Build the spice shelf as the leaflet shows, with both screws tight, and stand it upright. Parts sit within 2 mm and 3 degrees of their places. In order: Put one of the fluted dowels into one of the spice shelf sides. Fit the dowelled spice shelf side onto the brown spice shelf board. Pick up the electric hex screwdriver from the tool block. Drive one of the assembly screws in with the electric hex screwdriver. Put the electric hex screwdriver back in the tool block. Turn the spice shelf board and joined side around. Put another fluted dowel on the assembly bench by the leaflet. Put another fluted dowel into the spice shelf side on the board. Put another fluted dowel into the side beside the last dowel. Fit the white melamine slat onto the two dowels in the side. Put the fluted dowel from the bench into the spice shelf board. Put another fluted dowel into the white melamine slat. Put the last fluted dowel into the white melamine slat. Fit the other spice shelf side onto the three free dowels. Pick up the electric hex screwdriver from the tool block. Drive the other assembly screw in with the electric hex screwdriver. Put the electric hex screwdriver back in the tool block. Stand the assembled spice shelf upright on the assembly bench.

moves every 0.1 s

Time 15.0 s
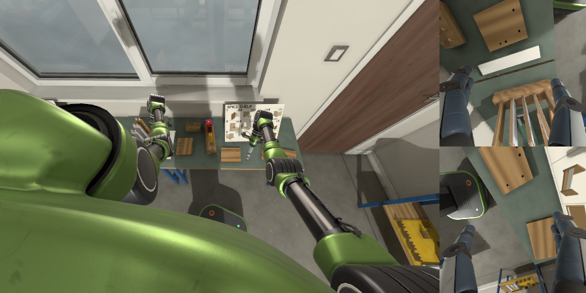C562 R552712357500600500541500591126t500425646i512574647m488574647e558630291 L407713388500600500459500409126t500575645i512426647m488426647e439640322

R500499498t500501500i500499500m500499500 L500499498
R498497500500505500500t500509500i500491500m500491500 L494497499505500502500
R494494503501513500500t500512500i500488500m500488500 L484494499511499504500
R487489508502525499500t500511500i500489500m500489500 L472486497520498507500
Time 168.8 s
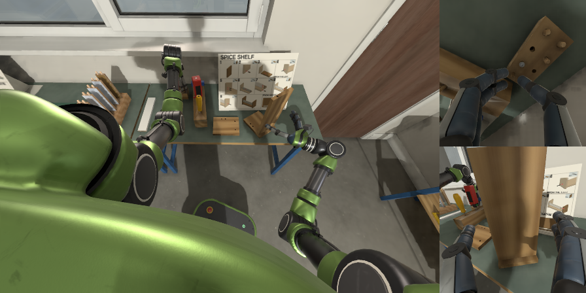C562 R573641357453505588588499547126t500425645i512574647m488574647e570656244 L446662437510599495453509588015t500516645i512485646m488484646e452625341

hold
hold
L500504497
L501509496500501501500
L501513496
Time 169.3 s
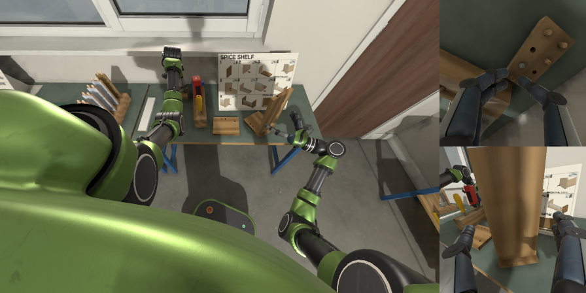C562 R573641357453505588588499547126t500425645i512574647m488574647e570656245 L446663437510599495453509588015t500516645i512485646m488484646e452625340

L501513497
L500509498
L500505499
hold
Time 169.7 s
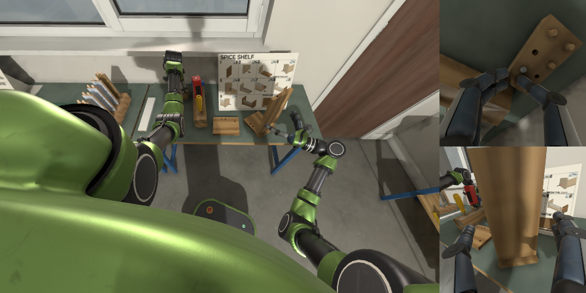C562 R573641357453505588588499547126t500425645i512574647m488574647e570656245 L446666437509599495454508588014t500516645i512485646m488484646e452626339

Lt500501501
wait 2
Lt500497501i500504501m500504501
hold
Lt500496500i500504500m500505500
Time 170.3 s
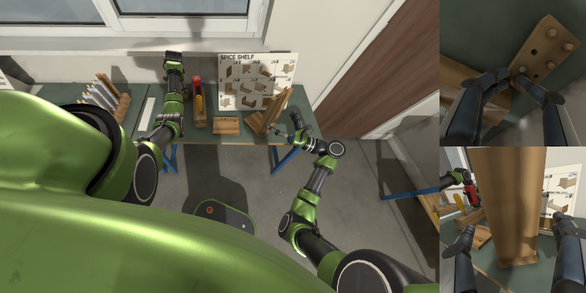C562 R573641358453505588588499547126t500425645i512574647m488574647e570656245 L446666437509599496454508588010t500514645i512487647m488486647e452626339

L501502497499500499500t500495500i500506500m500506500
Lt500495500i500506500m500506500
Lt500496500m500506500
Lt500499500i500501499m500502499
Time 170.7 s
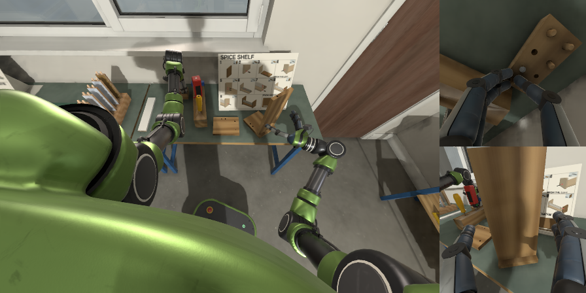C562 R573641358453505588588499547126t500425645i512574647m488574647e570656245 L446666437510599496454508588001t500510646i512492647m488491648e452626339

Lt500496498i500502498m500503498
Lt500494497i500503498m500505497
hold
Lt500494498i500503499
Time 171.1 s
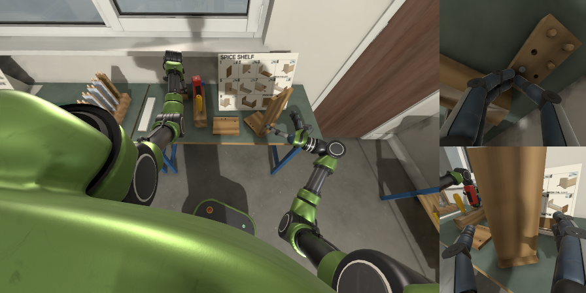C562 R573641358453505588588499547126t500425645i512574647m488574647e570656245 L446666437510599495454509588000t500509644i512495645m488491647e452626339

hold
Lm500506498
Lt500496499
hold
hold
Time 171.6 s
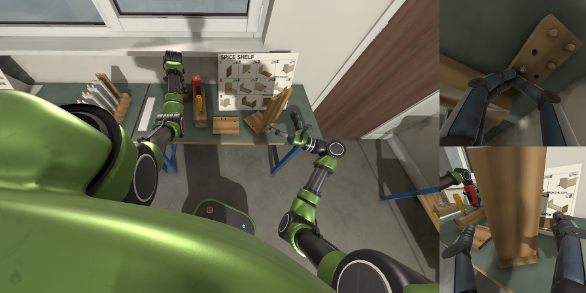C562 R573641358453505588588499547126t500425645i512574647m488574647e570656245 L446666437510599495454509588000t500508645i512496645m488491647e452626339

L500499499
L500497499
L500496498
L500494498m500508497
L500492499
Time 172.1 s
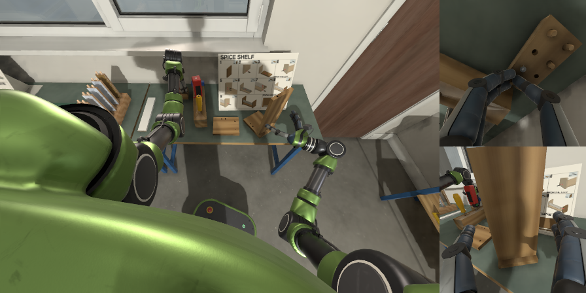C562 R573641357453505588588499547126t500425645i512574647m488574647e570656244 L446665436510599495454509588000t500508645i512496645m488491647e452626339

L500491499
L500488499
L500485499
L500483499
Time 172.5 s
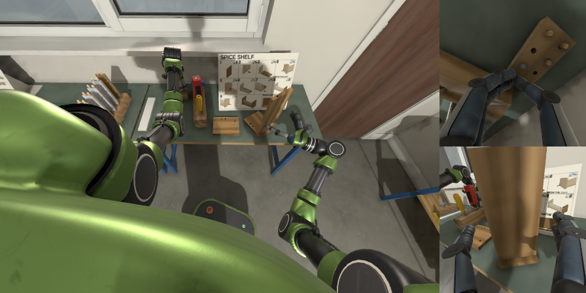C562 R573641357453505588588499547126t500425645i512574647m488574647e570656245 L446662437510599495454509588000t500508645i512496645m488491647e452626340

L500483499
L500487498
hold
hold
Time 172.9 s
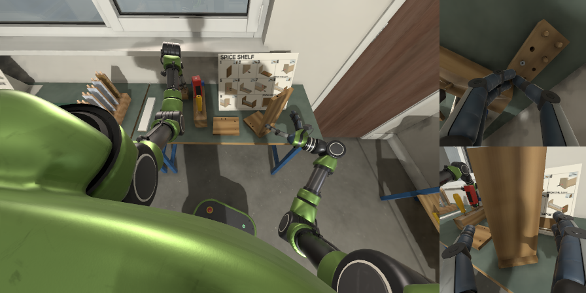C562 R573641357453505588588499547126t500425645i512574647m488574647e570656245 L446658436510599495454509588000t500508645i512496645m488491647e452625341

hold
hold
Li500498500
hold
hold
Li500498500
Li500498500
Li500498500
Li500498500
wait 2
Li500498500
Li500498500
Li500497500
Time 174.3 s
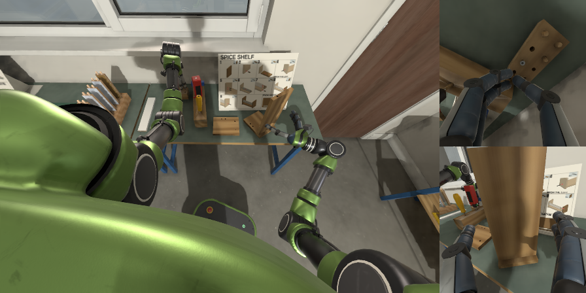C562 R573641357453505588588499547126t500425645i512574647m488574647e570656245 L446658436510599495454509588000t500508645i512491645m488491647e452625341

Li500497500
Li500497500
Li500497500
Li500496501
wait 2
L501487502503496495500
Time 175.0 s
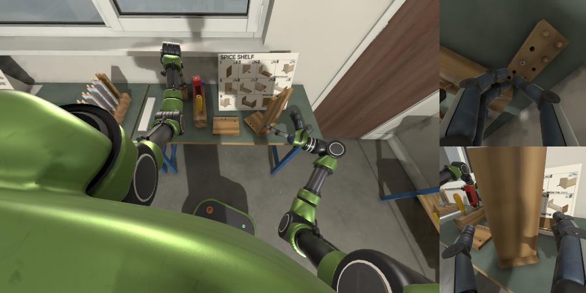C562 R573641357453505588588499547126t500425645i512574647m488574647e570656245 L446658436510599495454509588003t500508645i512485646m488491647e452625341

L500476504506492489500
L499466507510487482500
L498463507512484477500
L498461506513479469500
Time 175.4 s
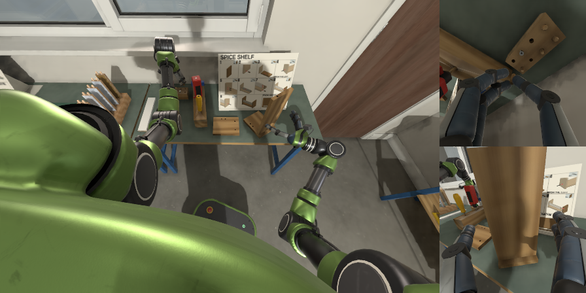C562 R573641357453505588588499547126t500425645i512574647m488574647e570656244 L446650439525597505445510583003t500508645i512485646m488491647e448624341

L499461504513476463500
L502461500511473458500
L508460496508472455500
L516460492505471454500
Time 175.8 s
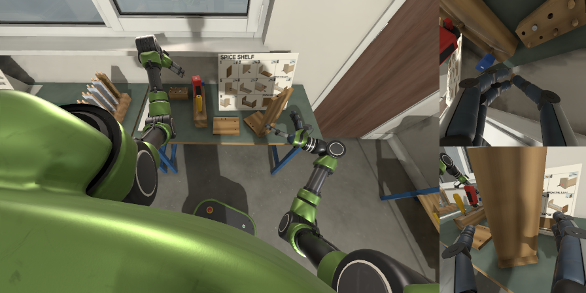C562 R573641357453505588588499547126t500425645i512574647m488574647e570656245 L448637440558576528431527568003t500508645i512485646m488491647e442628337

L524460489501470454500
L534460485497470454500
L544459483494469455500
L553459481490469456500
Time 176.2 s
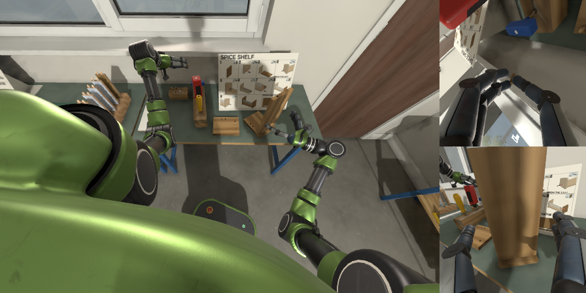C562 R573641358453505588588499547126t500425645i512574647m488574647e570656245 L457624437575543551435562544003t500508645i512485646m488491647e442635329

L560460479487469456500
L567461477485468457500
L573464475483467458500
L579466475481467460500
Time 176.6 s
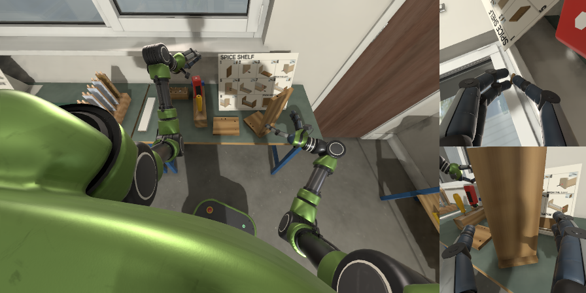C562 R573641358453505588588499547126t500425645i512574647m488574647e570656245 L477611432567518572461591513003t500508645i512485646m488491647e451641323

L583469474479467461500
L584473474477466463500
L585476474475466464500
L583481474474465465500
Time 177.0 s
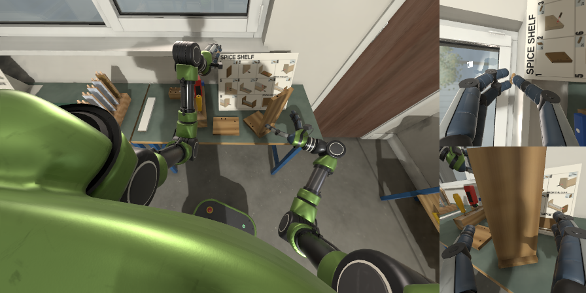C562 R573641358453505588588499547126t500425645i512574647m488574647e570656245 L503602424543515589502598482003t500508645i512485646m488492647e467641322

R500499499 L582487474473465466500
L578494474471465468500
L574500475470465469500
L568508474468465471500
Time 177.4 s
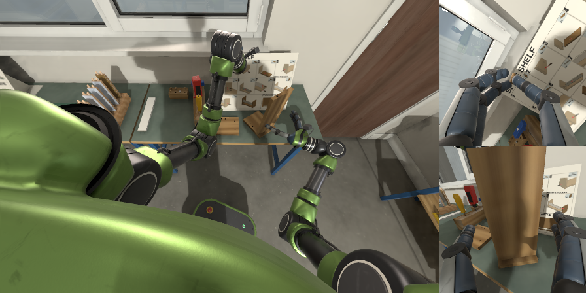C562 R573641358453505588588500547126t500425645i512574647m488574647e570656245 L527600417515533593546581463003t500508645i512485646m488492647e485635324

L561516474467465472500
L553525472466465474500
L544533471465465476500
L534542469464466478500
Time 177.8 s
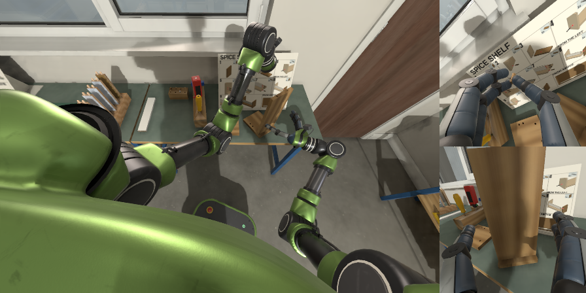C562 R573641358453505588588500547126t500425645i512574647m488574647e570656245 L545607408496564577580549464002t500508645i512485646m488492647e498627325

L524550468463466480500
L514559466462467482500
L505567465461467485500
L497572465463469488500
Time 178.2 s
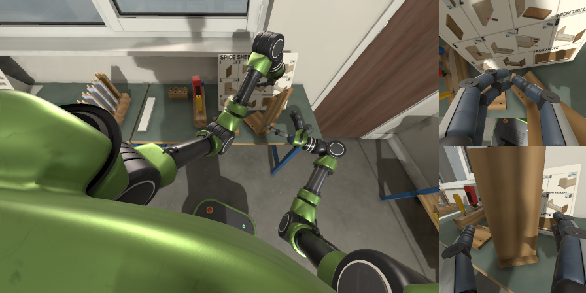C562 R573641358453505588588500547126t500425645i512574647m488574647e569656245 L551626397489590541597520484002t500508645i512485646m488492647e499627324

L491573465465472490500
L488572467470476493500
L487568471475481495500
L490559478482486497500
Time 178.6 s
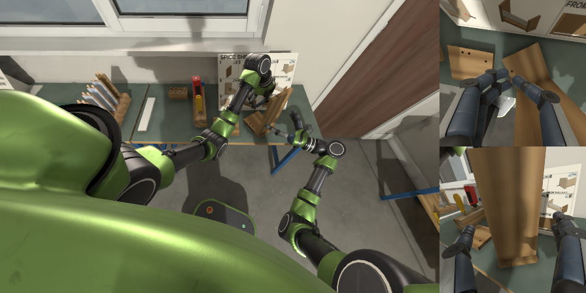C562 R573641358453505588588500547126t500425645i512574647m488574647e570656245 L548649386490599504599509507002t500508645i512485646m488492647e492634320

L492548485488491498500
L495538491493495499500
L497531495i500497500
L498521497499499500500
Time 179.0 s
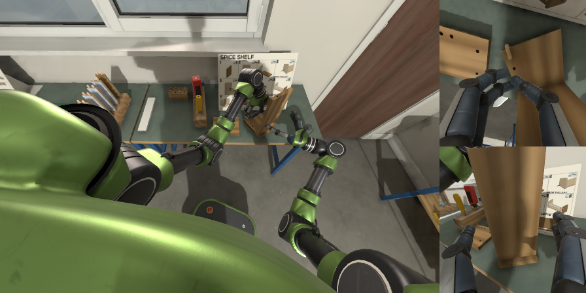C562 R573641358453505588588500547126t500425645i512574647m488574647e570656245 L546664382492599492599509514000t500505644i512485646m488496645e489638317

Li500497500
Li500496501
Li500496501
hold
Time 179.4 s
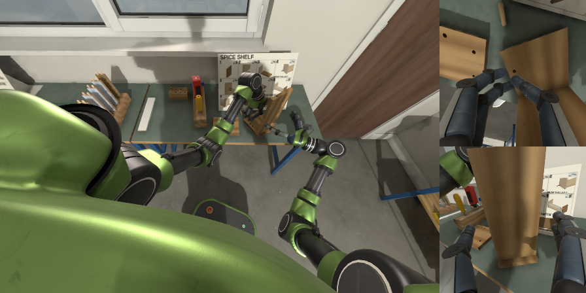C562 R573641358453505588588500547126t500425645i512574647m488574647e570656245 L546666381492599492599509514000t500505644i512480646m488496645e488639316

Li500497500
Li500497500
Li500497500
L499499500i500497500
Li500497500
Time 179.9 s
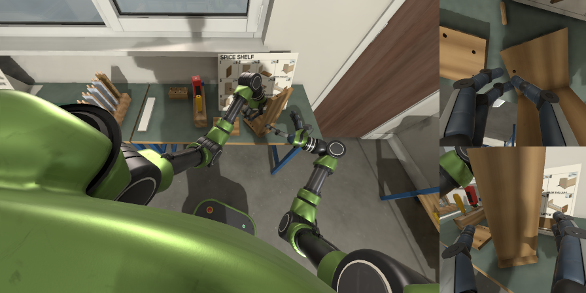C562 R573641358453505588588500547126t500425645i512574647m488574647e570656245 L546666381492599492599509514002t500505644i512476647m488496645e488639316

Li500497500
Li500496500
Li500496500
hold
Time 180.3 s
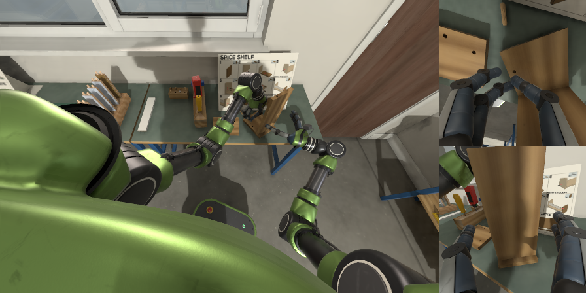C562 R573641358453505588588500547126t500425645i512574647m488574647e570656245 L546666382492599492599509514004t500505644i512472647m488496645e488639316

hold
L493492505505504501500t500511501i500513500m500488501
L485483512511509503500
L473472522520516506500
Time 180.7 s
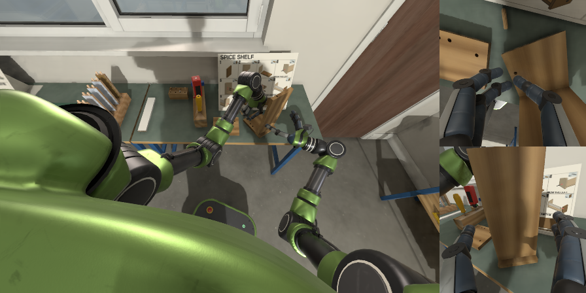C562 R573641358453505588588500547126t500425645i512574647m488574647e570656245 L544665383491600497599510511011t500512645i512479647m488490646e488639316

L464465530528522509500m500495501
L458463537534528512500
L455464542538532515500
L455466543539534518500
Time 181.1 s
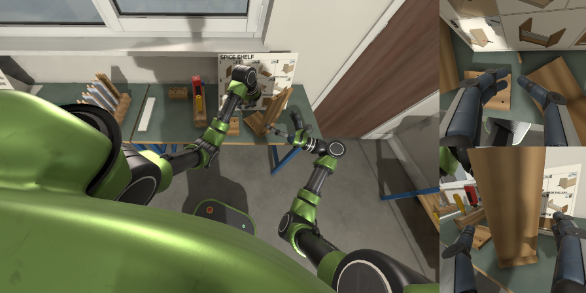C562 R573641358453505588588500547126t500425645i512574647m488574647e570656245 L532654395484593533597520489015t500516645i512484647m488485647e485641315

L456468543539535520500
L458468541539535522500
L460468539538535524500
L462465537537535526500
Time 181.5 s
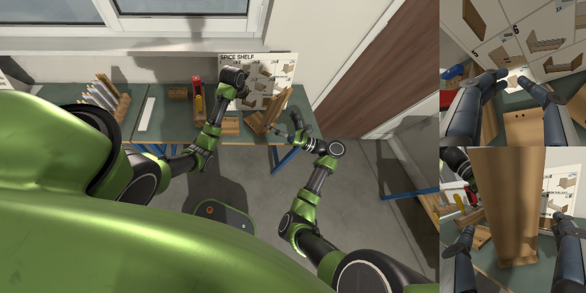C562 R573641358453505588588500547126t500425645i512574647m488574647e570656245 L519643410488566574581550469015t500516645i512484647m488484647e478646311

L465463535535535528500
L469461532533535531500
L473460530531534534500
L476458529528534537500
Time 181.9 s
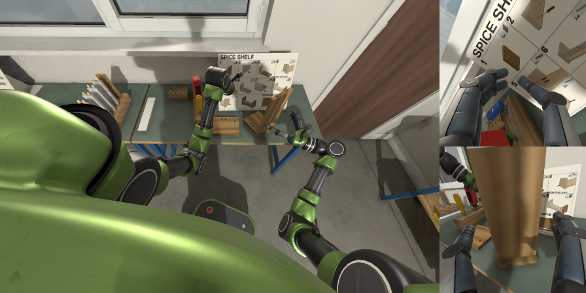C562 R573641358453505588588499547126t500425645i512574647m488574647e570656245 L509630422505533594547583469015t500516645i512484647m488484647e472648310

L478458528524533539500
L478460528518533542500
L476465527513534543500
L472472527508535544500
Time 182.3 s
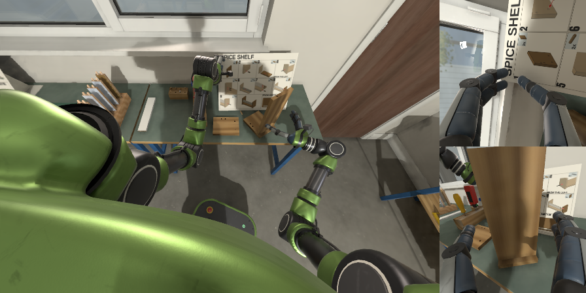C562 R573641358453505588588499547126t500425645i512574647m488574647e570656245 L503617432530518594497598482015t500516645i512484647m488484647e469644318

L467480527504535544500
L461490526500536543500
L455499525497537542500
L448508522495538541500
